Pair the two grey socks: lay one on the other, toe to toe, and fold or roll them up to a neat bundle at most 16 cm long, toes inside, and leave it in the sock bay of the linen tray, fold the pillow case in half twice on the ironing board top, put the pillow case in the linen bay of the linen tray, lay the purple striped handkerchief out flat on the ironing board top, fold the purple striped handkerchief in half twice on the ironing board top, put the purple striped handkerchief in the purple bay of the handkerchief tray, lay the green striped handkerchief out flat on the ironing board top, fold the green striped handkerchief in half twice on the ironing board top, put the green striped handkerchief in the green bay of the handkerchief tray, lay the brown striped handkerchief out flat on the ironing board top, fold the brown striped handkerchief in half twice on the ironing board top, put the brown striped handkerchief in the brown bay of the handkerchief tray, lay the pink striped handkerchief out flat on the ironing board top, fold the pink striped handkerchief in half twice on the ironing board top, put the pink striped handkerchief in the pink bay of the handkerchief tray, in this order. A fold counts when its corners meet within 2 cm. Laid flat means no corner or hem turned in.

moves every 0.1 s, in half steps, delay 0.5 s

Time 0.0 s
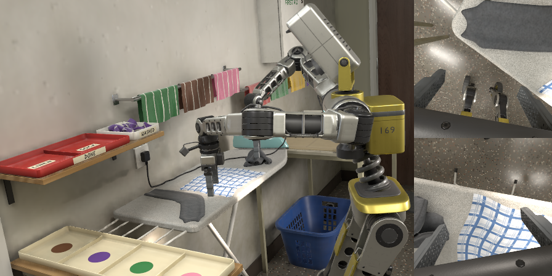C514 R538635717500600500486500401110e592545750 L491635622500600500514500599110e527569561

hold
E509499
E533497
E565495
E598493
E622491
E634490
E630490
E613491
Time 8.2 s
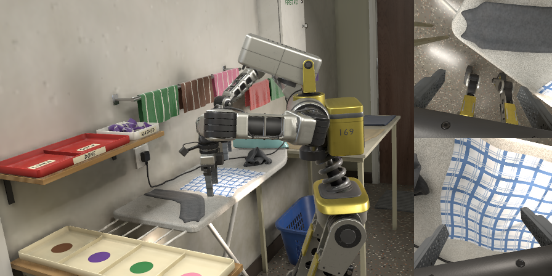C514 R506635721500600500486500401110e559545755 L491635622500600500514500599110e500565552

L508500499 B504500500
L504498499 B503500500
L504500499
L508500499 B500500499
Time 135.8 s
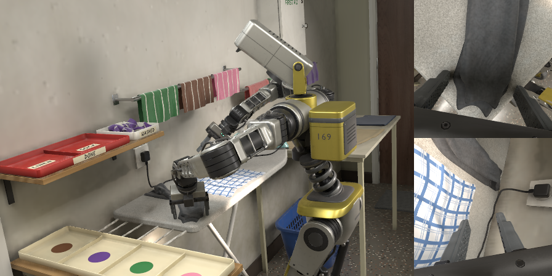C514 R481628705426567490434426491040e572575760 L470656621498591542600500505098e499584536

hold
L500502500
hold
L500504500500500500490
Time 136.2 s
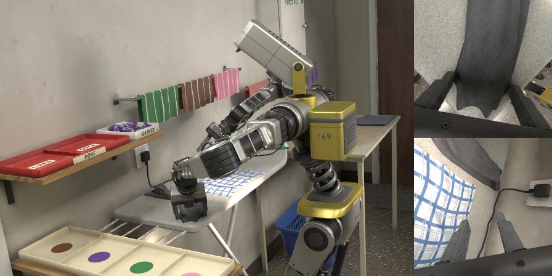C514 R481628705426567490434426491040e572575760 L470656621498591542600500505085e499584536

L500504500500500500490
L500504502500500498496
hold
hold
L502504502500500500500
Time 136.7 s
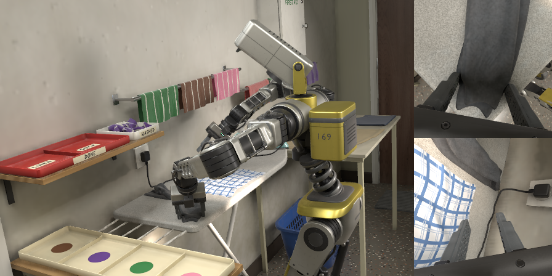C514 R481628705426567490434426491040e572575760 L470657622498591542600500505061e499584536

L502504502500500500490
L500504502500500498490
L498504500500500500496
hold
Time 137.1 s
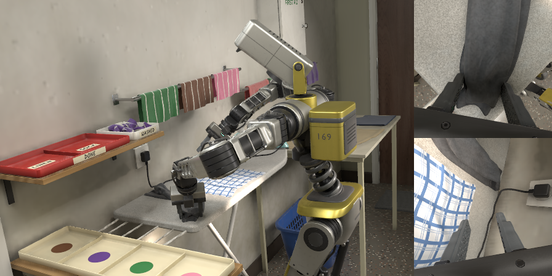C514 R481628705426567490434426491040e572575760 L470657622498591542600500505057e499584536

hold
hold
L500506502500500500490
L500504502500500500490
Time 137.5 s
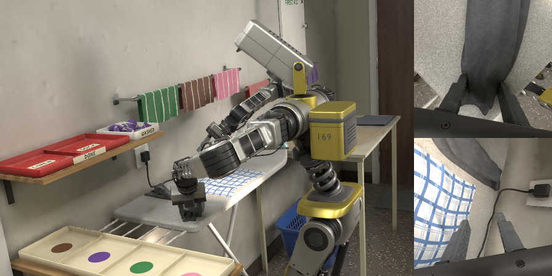C514 R481628705426567490434426491040e572575760 L470657622498591542600500505043e499584536

L500504502500500498496
hold
L500504500500502500490
L500504500500502500490
L502504500500500500496
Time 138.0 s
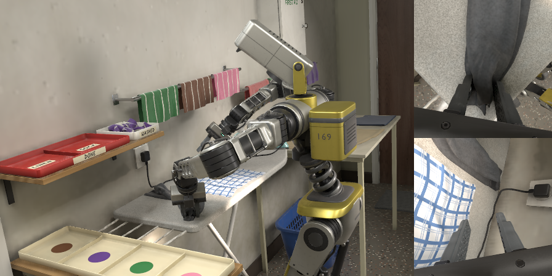C514 R481627705426567490434426491040e572575760 L470657622498591542600500505033e499584536

hold
hold
L500506502
L500504502500500498492
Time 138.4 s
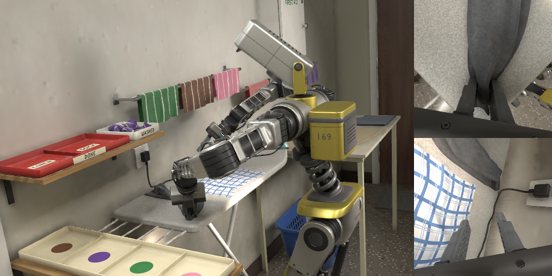C514 R481628705426567490434426491040e572575760 L470657622498591542600500505019e499584536

L500504500500500498492
hold
hold
hold
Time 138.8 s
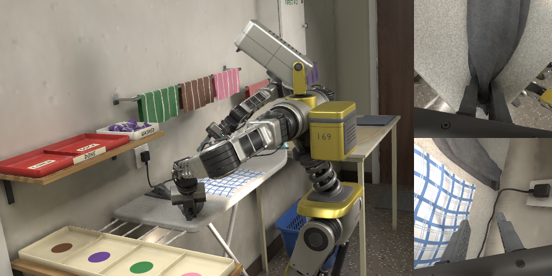C514 R481627705426567490434426491040e572575760 L470657622498591542600500505015e499584536

hold
L498506500
hold
L498504500
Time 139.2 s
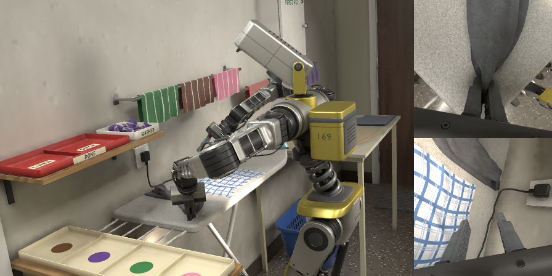C514 R481628705426567490434426491040e572575760 L470657622499591542600499505007e499584536

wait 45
L498496502498498500500
L498486502496498501500
L499474506494496501500
L502464508494496499500
L500462510492496500500
L501462512492494500500
L499464515492494500500
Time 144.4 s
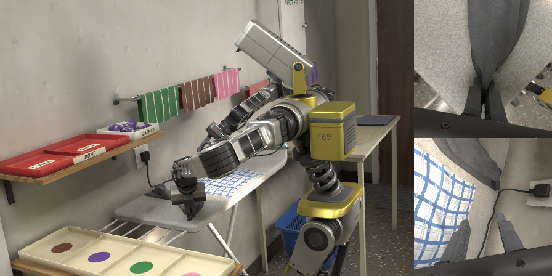C514 R481628705426567490434426491040e572575760 L470655622498591540600500506007e498584536

L499464515492494500500
L500466518494492499500
L501468522494488499500
L499468525496486499500e471484525
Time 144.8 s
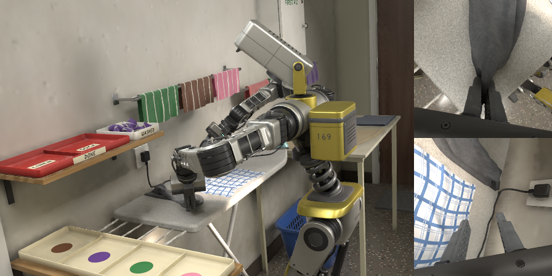C514 R481628705426567490434426491040e572575760 L470647624496594535600500510007e496584538

L497468525498486498500
L496472526498488498500
L498476527496488499500
L497478531496486499500
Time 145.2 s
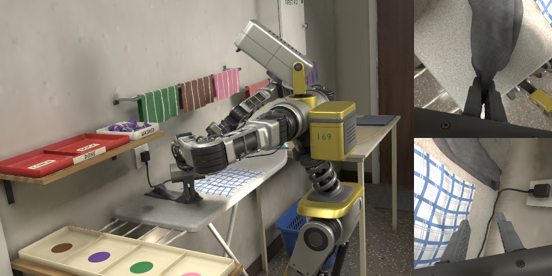C514 R481628705426567490434426491040e572575760 L470640628495595529599501516007e491583542

L497482533498486498500
L497484533498488498500
L499484533498490500500
L500486529498492500500
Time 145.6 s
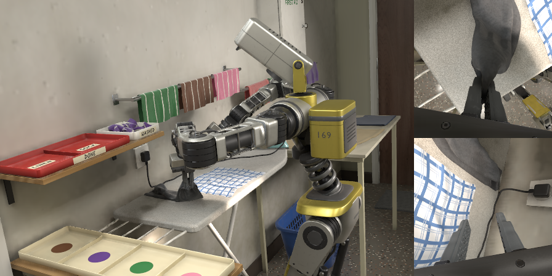C514 R481628705426567490434426491040e572575760 L470633634493596526597500526007e484580548

L500492520498494500500
L500496510
L500498502500498500500
hold
